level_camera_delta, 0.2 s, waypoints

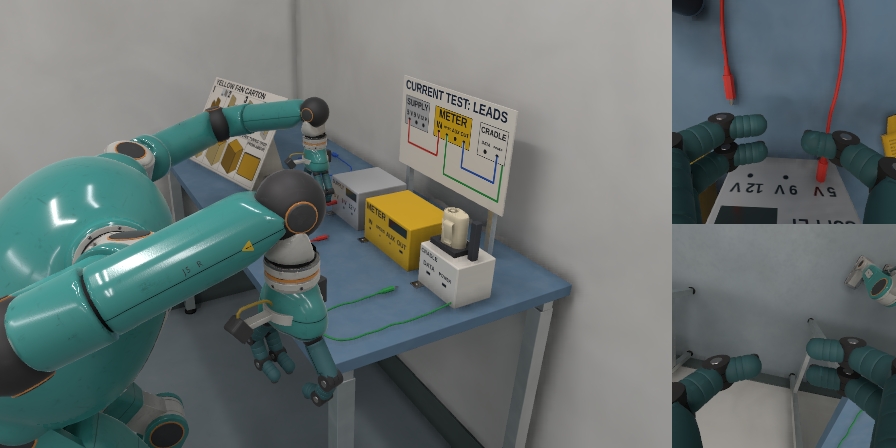R -46 465 523, 0 100 0, -71 0 71, 33, tips 0 -26 130, 12 24 131, -12 24 131. L -49 588 1357, 0 100 0, -48 0 88, 24, tips 0 21 129, 12 -20 130, -12 -20 130. Base. Camera 668, 0 43 90, 100 -1 0

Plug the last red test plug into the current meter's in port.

R500500500500500500501t500500500i500501500m500501500 L505514454499498500499t500500500i500500500m500500500
